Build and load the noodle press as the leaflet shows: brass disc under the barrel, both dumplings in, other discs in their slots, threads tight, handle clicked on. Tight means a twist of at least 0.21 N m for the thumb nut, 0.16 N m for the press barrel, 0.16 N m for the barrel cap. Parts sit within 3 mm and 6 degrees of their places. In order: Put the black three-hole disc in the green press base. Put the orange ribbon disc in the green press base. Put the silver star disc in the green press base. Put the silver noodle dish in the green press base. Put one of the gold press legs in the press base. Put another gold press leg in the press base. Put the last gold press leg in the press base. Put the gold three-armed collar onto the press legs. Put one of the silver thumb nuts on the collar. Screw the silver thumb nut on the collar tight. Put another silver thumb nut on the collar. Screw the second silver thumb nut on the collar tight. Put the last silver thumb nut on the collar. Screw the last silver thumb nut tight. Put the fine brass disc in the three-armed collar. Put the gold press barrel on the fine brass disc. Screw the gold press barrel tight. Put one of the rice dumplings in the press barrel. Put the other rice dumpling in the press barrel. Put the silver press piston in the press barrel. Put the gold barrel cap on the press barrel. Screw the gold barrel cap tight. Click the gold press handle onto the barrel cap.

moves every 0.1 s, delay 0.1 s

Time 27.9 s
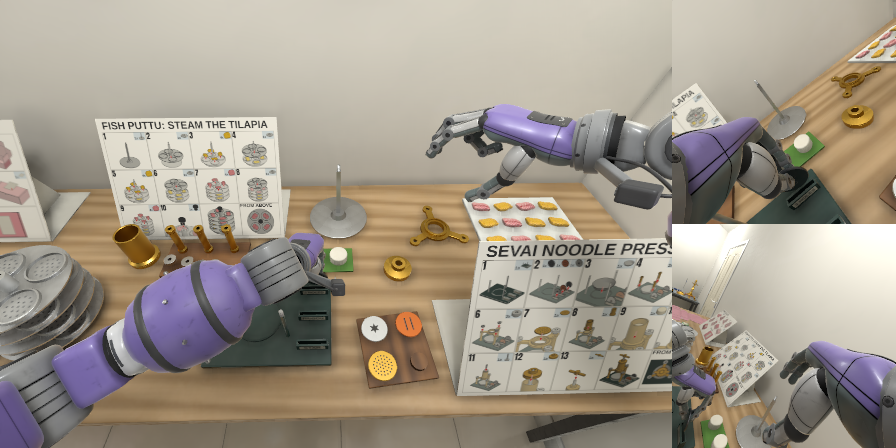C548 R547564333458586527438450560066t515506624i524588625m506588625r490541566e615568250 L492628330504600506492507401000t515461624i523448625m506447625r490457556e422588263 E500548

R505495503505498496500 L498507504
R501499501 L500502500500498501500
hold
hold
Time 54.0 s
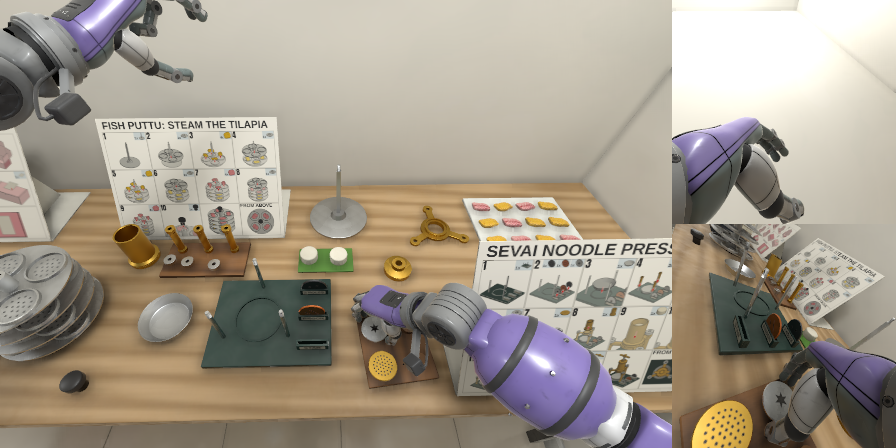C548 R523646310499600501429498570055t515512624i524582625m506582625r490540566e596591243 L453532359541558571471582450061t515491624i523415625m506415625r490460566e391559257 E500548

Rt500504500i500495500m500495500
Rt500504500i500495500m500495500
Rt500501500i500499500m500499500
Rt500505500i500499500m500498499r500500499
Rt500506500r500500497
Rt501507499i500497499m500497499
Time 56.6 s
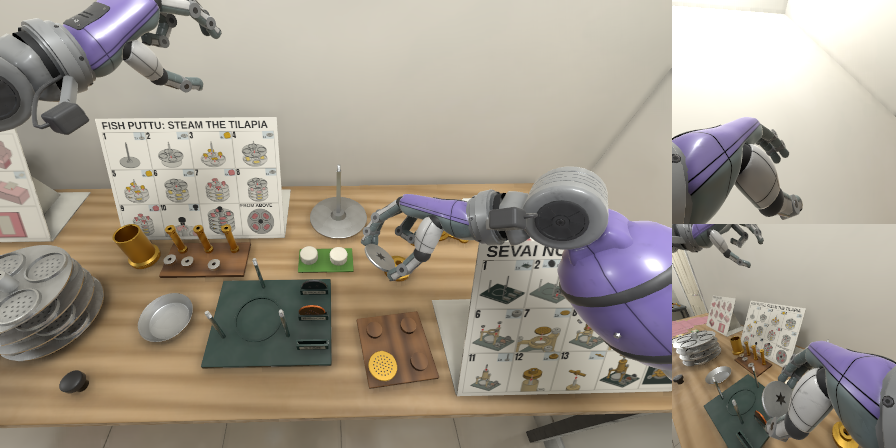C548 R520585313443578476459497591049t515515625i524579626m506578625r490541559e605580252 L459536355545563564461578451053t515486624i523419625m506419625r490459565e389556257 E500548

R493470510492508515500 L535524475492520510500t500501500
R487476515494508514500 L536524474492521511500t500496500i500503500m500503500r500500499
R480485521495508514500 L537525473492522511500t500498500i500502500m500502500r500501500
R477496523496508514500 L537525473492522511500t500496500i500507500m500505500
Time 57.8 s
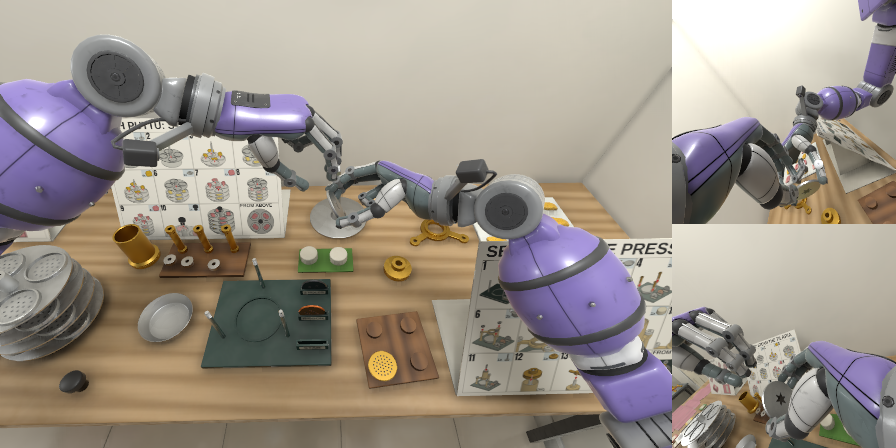C548 R505577328411542483482500598049t515515625i524579626m506578625r490541559e589591255 L496562326542591508411543483025t515474624i523434626m506433625r490460566e404559276 E500548

Lt500499500i501500500m501500500r500500501
Lm500499500
L502505501t499500500i500500501m499500500r500500501
L505514502m499500500
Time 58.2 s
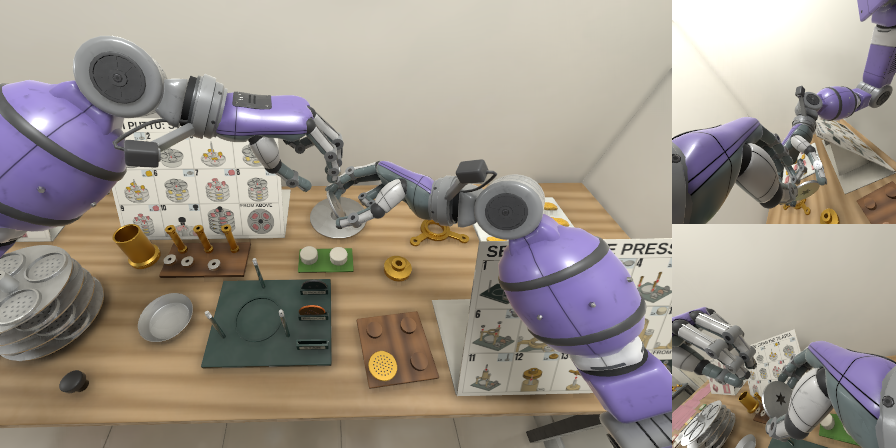C548 R505577328411543484482500598049t515515625i524579626m506578625r490541559e589591255 L497563326542590508411543483023t515472624i524434626m506434625r490460566e404559276 E500548

L507520502
L508521502i500500499
L508519501
L508517501
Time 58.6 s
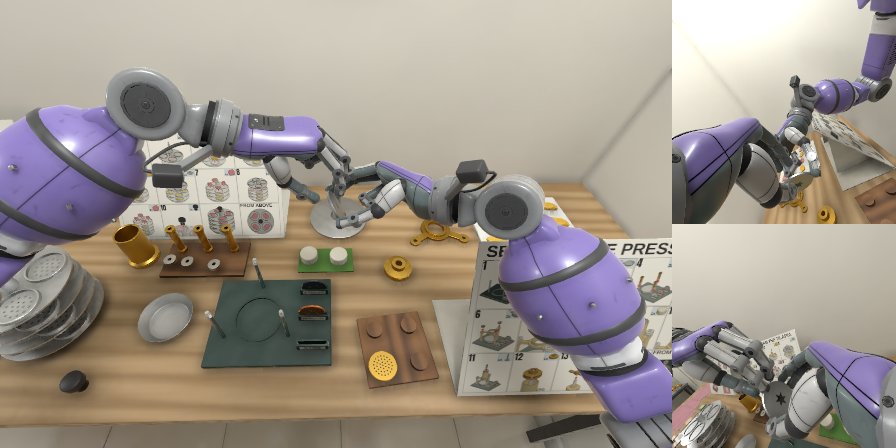C548 R505577328411543484482500598049t515515625i524579626m506578625r490541559e589591255 L500570327542590507411543483022t515471624i524435625m506434625r490460566e406562276 E500548

L506512501
hold
hold
Rt502506499i499496499m500497500r500501499 L500500500
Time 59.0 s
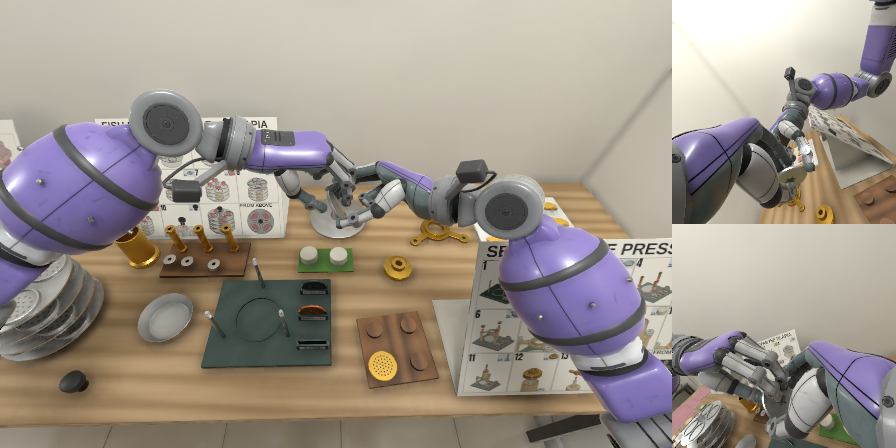C548 R505577328411543484482500598049t515515625i524579626m506578625r490541559e589591255 L502574327542590507411543483022t515471624i524435625m506434625r490460566e408565276 E500548

Lt500496500i500504500m501504500
hold
Lt500496500i500504500m500504500
Lt500497500i500504500m500504500
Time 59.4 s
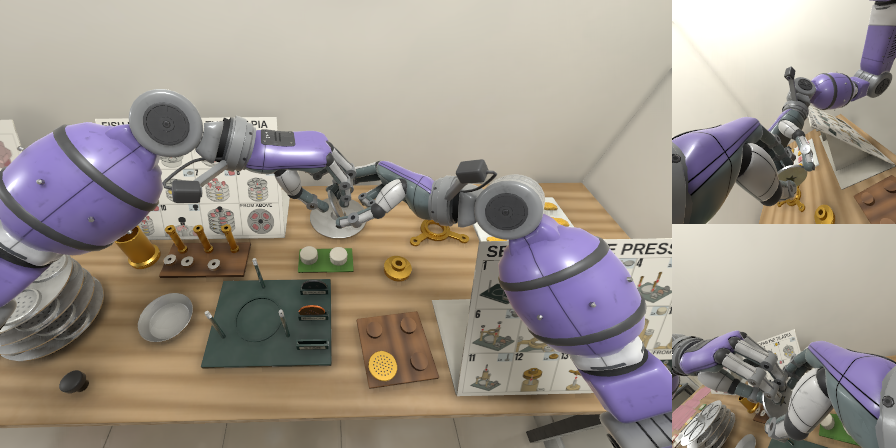C548 R505577328411543484482500598049t516514624i523578625m506578625r490542558e589591255 L502574327542590508411543483015t515468624i524438625m507438625r490460566e408565276 E500548

Lt500497500i500504500m500504500
Rt499506500i500497500m500498500 Lt500497500i500504500m500505500
Lt500496500i500504500m500505500
Li500504500m500505500
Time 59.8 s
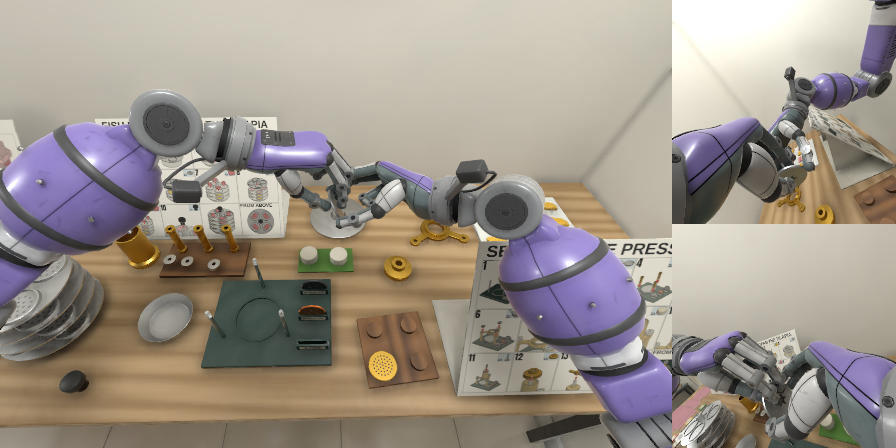C548 R505577328411543483482500598049t515514624i524579625m506578626r490542558e589591255 L502574327542590508411543483005t515464624i524444625m506444625r490460566e408565276 E500548

Lt500496500i500505500m500505500
Lt500496500i500505500m499500500
Lt501494498i499502499m499503498
Lt502487495i498505497m499506496r500500497
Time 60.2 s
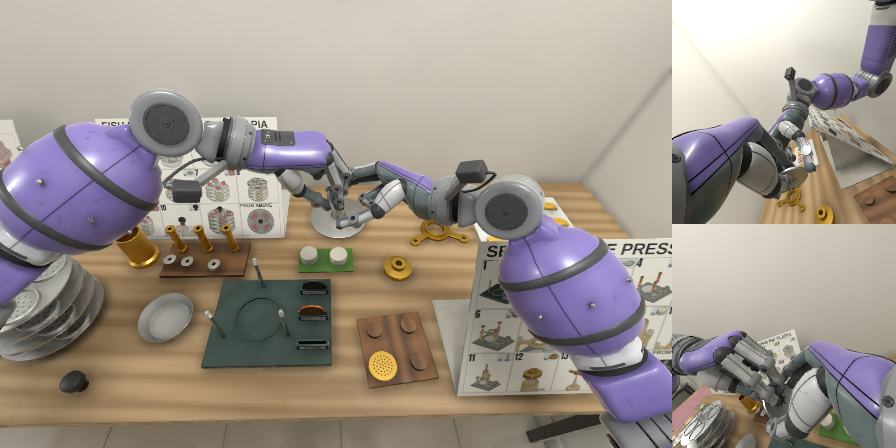C548 R505577328411543483482500598049t514514625i524579625m506578626r490542558e589591255 L502574327542590508411543483001t515462625i524446626m506446625r490460566e408565276 E500548

Lt502481492i497509496m500510495
Li498509496r500500497
Rt502506499 Li498510496r500500497
hold
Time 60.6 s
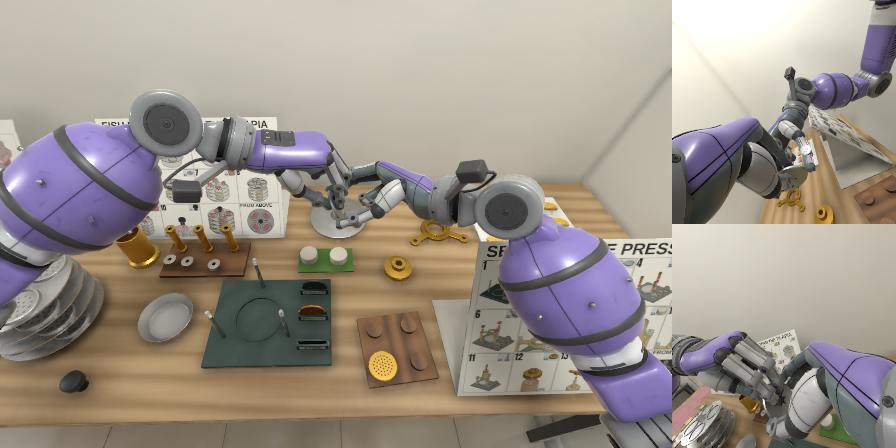C548 R505577328411543483482500598049t515514625i524579625m506578626r490542558e589591255 L502574327542590508411543483000t515460624i524446625m507446625r490460562e408565276 E500548

Lr500499497
hold
Lr500499497
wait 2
Rt500503500i500498500m500499500 Lr500499498
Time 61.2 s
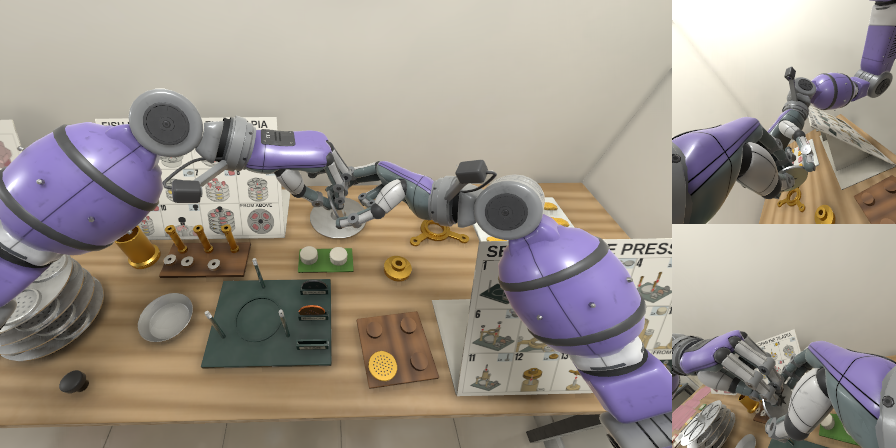C548 R505577328411543484482500598049t515514624i524579625m506578626r490542558e589591255 L502574327542590508411543483000t515460624i524446625m507447625r490458557e408565276 E500548

Rt500501500i500500501m500500501
Rt500499500i500501500m500501500
Rt500498500i500502500m500502500
Rt500498500i500503499m500503499
Rt500497500i500503500m500503500
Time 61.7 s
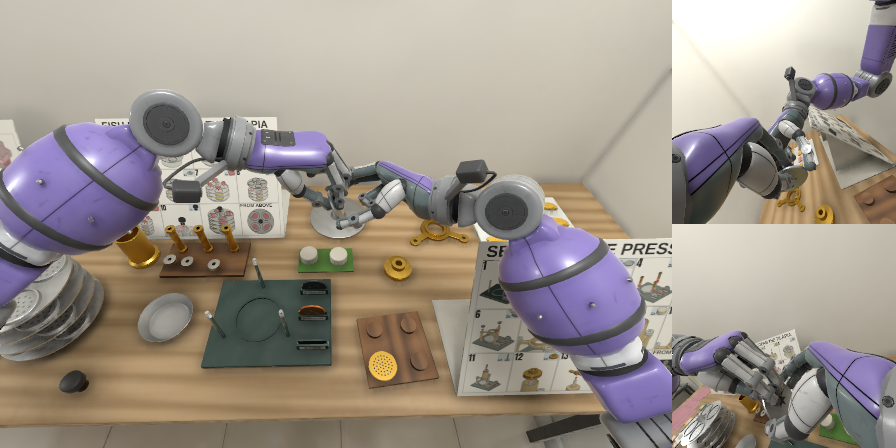C548 R505577328411543484482500598052t515513624i524580626m506580626r490542558e589591255 L502574327542590508411543483000t515460624i524447625m507447625r490457556e408565276 E500548

Rt500495500i500505500m500506500r500499503
Rm500505500r500499505
Ri500503500m500503499r500499505
Rr500499504
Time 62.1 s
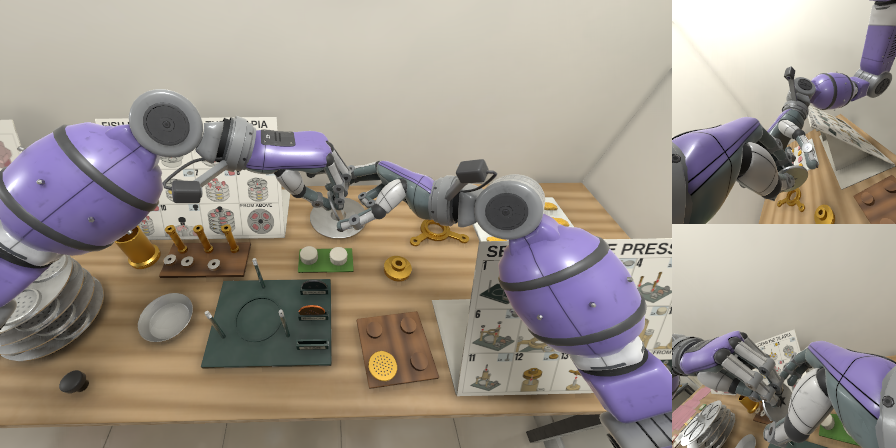C548 R505577328411543484482500598062t515508624i524585625m507586626r490541561e589591255 L502574327542590508411543483000t515460624i524447625m507447625r490457556e408565276 E500548

R503499501t500498500i500502500m500502500
R508496501i500502500
R517493503r500500501 L499505498499497501500
R525490505 L497513494498491503500
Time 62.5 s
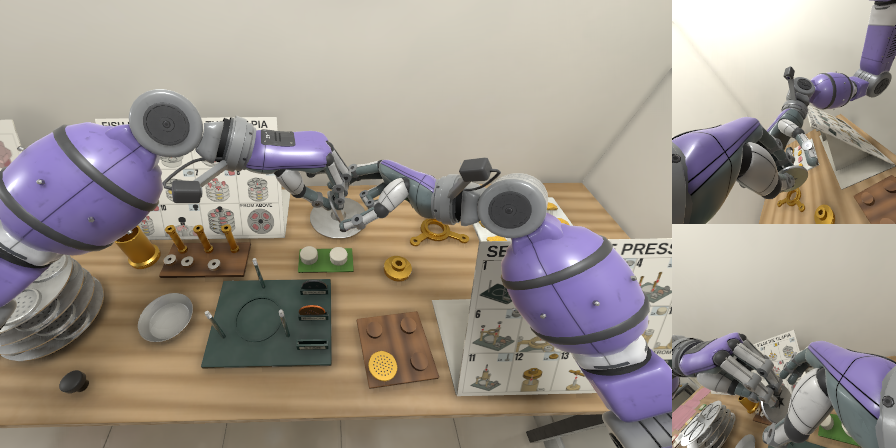C548 R507576328411543483482500598067t515506624i524588626m507588626r490540565e591590255 L502574327542590508411543483000t515460624i524447625m507447625r490457556e407565275 E500548

R526494506503497495500 L496524488496483504500
R519501505508491486500 L496532484495477505500
R513508505512487479500t500501500i500499500m500499500 L496537481494474505500
R510512505513485476500 L495538481494472505500
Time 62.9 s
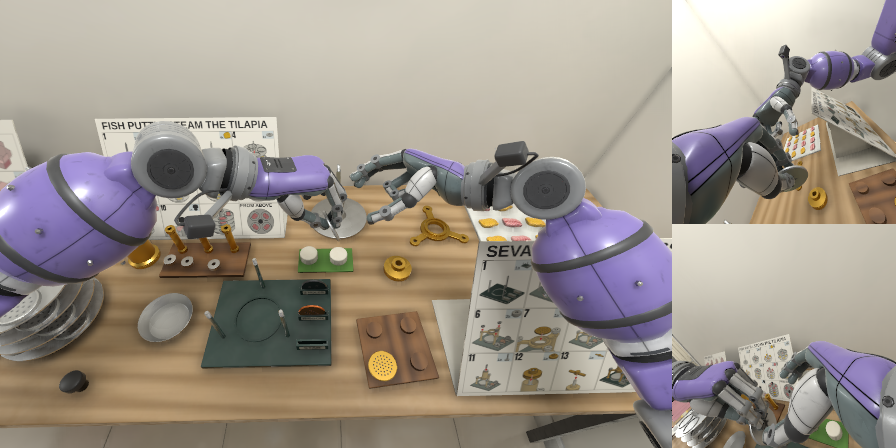C548 R516575330416551481477497597067t515506624i524588626m507588626r490540566e596585257 L500583323535593511415536462000t515460624i524447625m507447625r490457556e403566270 E500548

R509515504513485476500t500503500 L495537482494472505500
R508515504514485476500t500507500i500498500m500497499r500500498 L495538482494472505500
R509516504514485476500t500502500i500499500m500499500r500499500 L494538483494472505500
R509516504514485476500t500499500i500499500m500499500r500500501 L493539482494471506500
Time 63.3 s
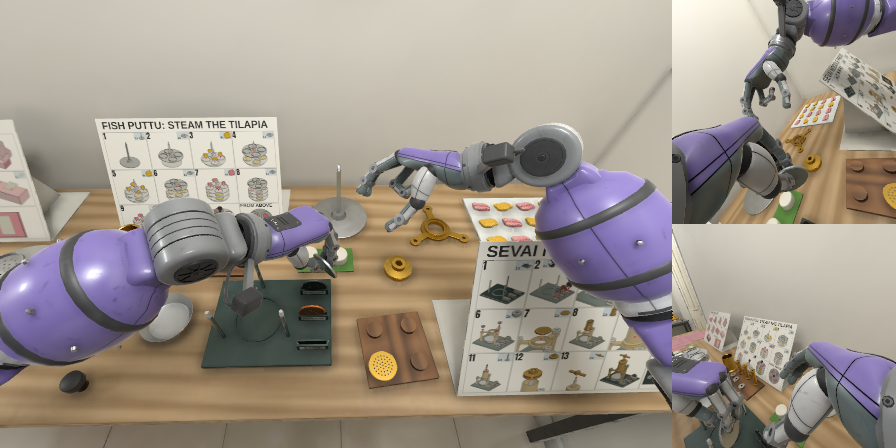C548 R521582332443579479454491588062t515509624i524587626m507586625r490540565e599578265 L497599315523596514434526429000t515460624i524447625m507447625r490457556e404577259 E500548

R508517504514485476500t500498500i500499500r500500501 L493540482493471506500
R508517503514485476500m500499500 L494540482493471506500
R508516502513486478500t500502500 L495539484494472506500
R507515502512487480500t500501500i500499500m500499500 L495538484494474506500
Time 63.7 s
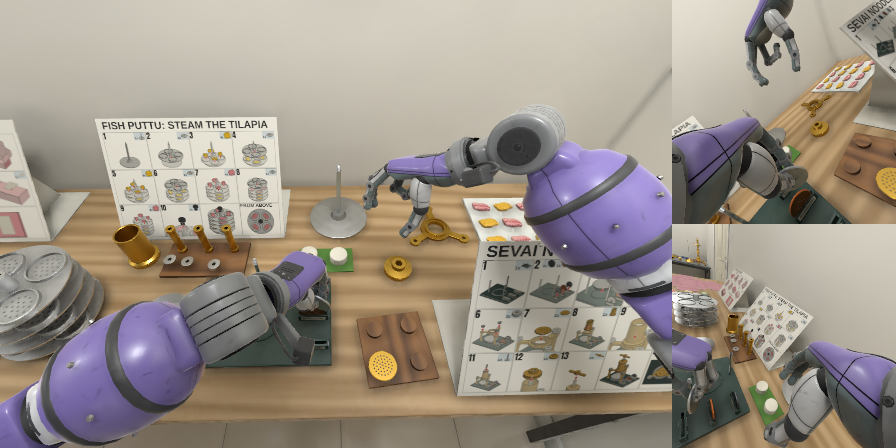C548 R526591334482598490431495572061t515509624i524585625m507585625r490540566e599572271 L494618307510599511472513405000t515460624i524447625m507447625r490457556e418593246 E500548

R505511501509491485500 L495532485494478506500
R502505501505496492500 L496525488495482505500e521512489
L498516493497488503500
hold
